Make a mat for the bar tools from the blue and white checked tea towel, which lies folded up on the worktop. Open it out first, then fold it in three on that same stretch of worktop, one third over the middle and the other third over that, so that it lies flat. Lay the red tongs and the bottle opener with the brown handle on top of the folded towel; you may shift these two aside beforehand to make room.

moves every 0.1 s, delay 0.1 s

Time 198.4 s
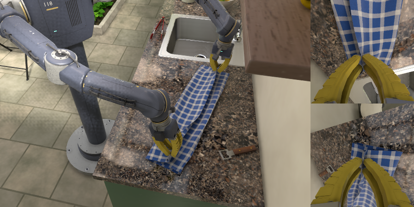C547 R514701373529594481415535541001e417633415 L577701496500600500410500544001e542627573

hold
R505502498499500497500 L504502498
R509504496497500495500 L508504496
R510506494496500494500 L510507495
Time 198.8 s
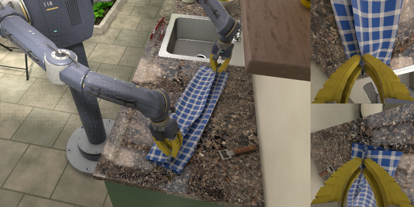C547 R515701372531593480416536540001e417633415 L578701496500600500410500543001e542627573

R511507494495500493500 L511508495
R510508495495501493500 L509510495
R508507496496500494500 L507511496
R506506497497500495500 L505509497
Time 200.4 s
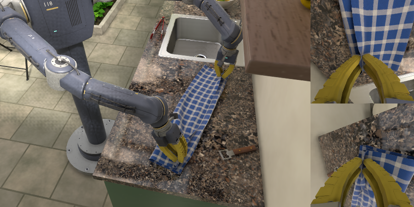C547 R521706369544585472423552536001e415639414 L584707493499600500410500544001e543631566

hold
hold
hold
R500500500500500500540 L500500500500500500540
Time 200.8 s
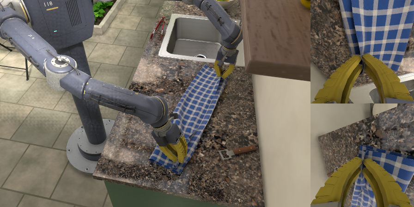C547 R521706369544585472423552536001e415639414 L584707493500600500410500544000e543631566

R500500500500500500540 L500500500500500500540
R500500500500500500540 L500500500500500500540
R500500500500500500540 L500500500500500500540
R500500500500500500531 L500500500500500500540
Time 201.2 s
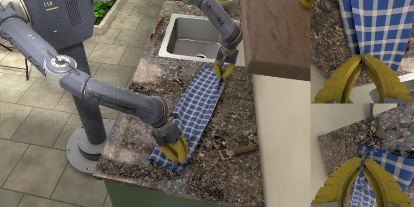C547 R521706369544585472423552536011e415639414 L584708493500600500410500544002e543631566

L500500500500500500529
hold
hold
hold
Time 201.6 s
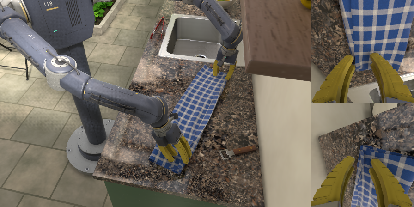C547 R521706369544585472423552536043e415639414 L584708493500600500410500544042e543631567

hold
R505498498498500497500 L502498499
R510496495496500495500 L504495497
R514494493496500494500 L505493496500501500500
R514490493496500494500 L504489496500502500500
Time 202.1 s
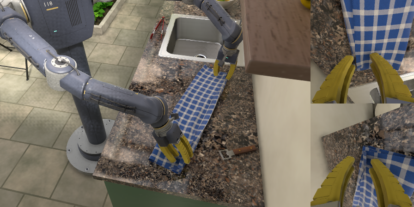C547 R523705368547583469425556535043e415639414 L585707492500600499410500544042e543631566

R503479498499500499500 L499478495500507500500
R491467504503500505500 L492467490500514499495
R477464509506500509500 L488466481498521497500
R466469514508500511500e475469474 L488474470495525496487
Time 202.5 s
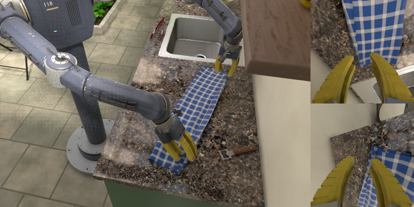C547 R525696367548582469425557534043e416634413 L584697489500600499416501554042e543627565

R454476517509500512500 L490485455493529493500
R446482520509500513500 L492495445492533490480e500504477
R442485521509500513500 L492500441492534487500
R442486521509500512500 L493499440491534485491
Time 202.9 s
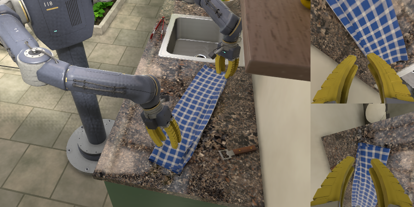C547 R507685374534591478418540540043e402621400 L580690472508599489446514583023e543627558

R442486521509499512500 L492500440492533483500
R441487522509499513500 L492500439493532482491
R441486522509500513500 L492500439494532481500
R442486522509500513500 L493500440495531479490
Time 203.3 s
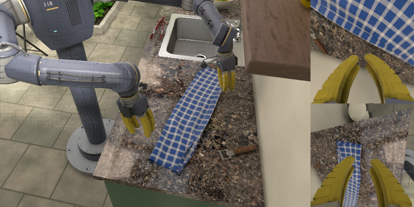C547 R482679383519598488412522543043e386610391 L577690446521594471497530595009e542632546

R445487521508500511500 L493503440496528479500
R449488519506500509500 L493504442497524480500e489510463
R459491515504500507500 L493506447498519483500
R469493512503500505500 L494507453499515486500
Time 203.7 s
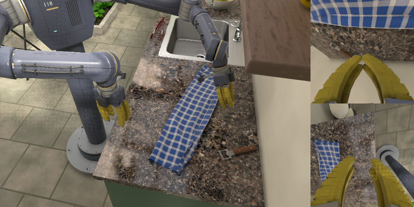C547 R459673391505600497410505544043e371602386 L574690420532584456545527585000e538637530

R475495511 L495510456499512488500
R476495510502500502500 L495510457499511489500
R477495509 L494510457499510490500
R478495509 L495511457499509490500
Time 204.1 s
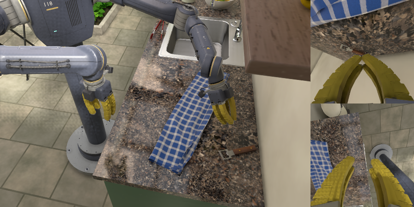C547 R447671396501600500410501544043e362599384 L572694400537578449565517574000e532641514

R477496510 L495511457500509489500
R478496510 L494511458500508489500
R481496508 L495510462500507490500
R484496506 L496509470500506492500
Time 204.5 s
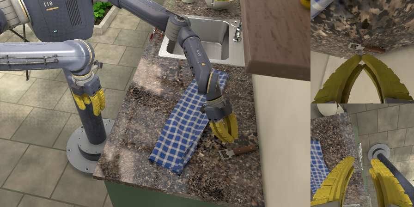C547 R437669400500600500410500544043e354597383 L570698382540573444577507564000e521644497

R491498504 L498505483499503495500
L500502494
hold
R500500500 L501500500500500500500
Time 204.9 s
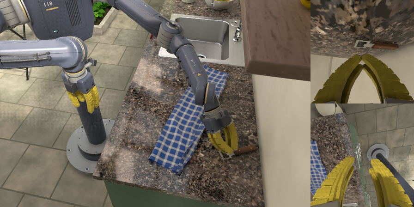C547 R433668402500600501410500544043e350597383 L568700374542569442581501559000e513646488

L500500500
hold
L500501500
L500506501
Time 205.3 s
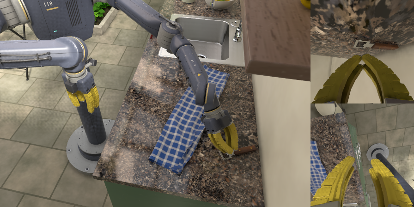C547 R433668402500600501410499544043e350597383 L569700374542569442581501559000e513646488

L500512501
L500515501
L500514501
L500511501
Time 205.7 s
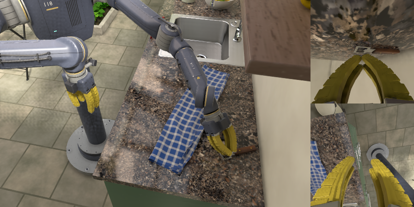C547 R433668402500600501410499544043e350597383 L569705374542569442581501559000e512648487

L500507500
L500503500
hold
hold
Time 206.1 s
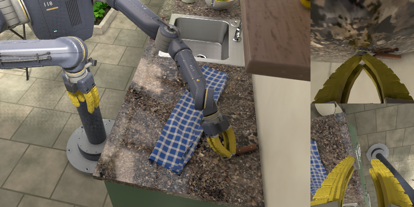C547 R433668402500600501410500544043e350597383 L569707374542569442581501559000e511650487

hold
L500502501
L500502506
L500502513
L501502519
L501502521e522498527
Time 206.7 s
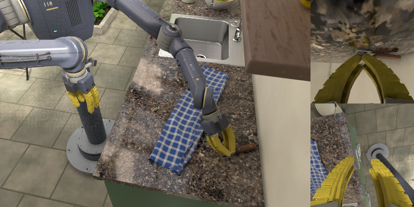C547 R433668402500600501410500544043e350597383 L568707376543569442581501559000e514650490

L501502522
L501502522
L501502522
L501502522
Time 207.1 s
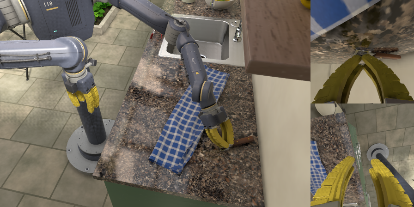C547 R433668402500600501410500544043e350597383 L569707385543569442580500559000e523649502

L501502522
L500502522
L500502522
L501502522
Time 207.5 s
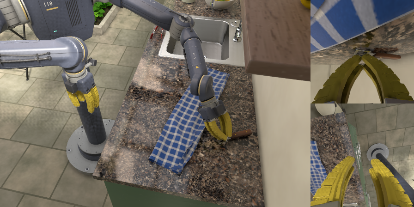C547 R433668402500600501410500544043e350597383 L569707393543569442580501559000e529650512

L501502522
L501502522
L501502522
L501501522500500500525
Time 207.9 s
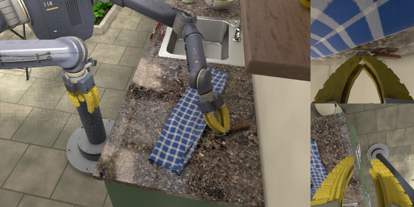C547 R433668402500600501410500544043e350597383 L569707404543569442581500559000e533650522

L501494518
L500487512500500501540
L500480506500500501540
L500480502500500500538
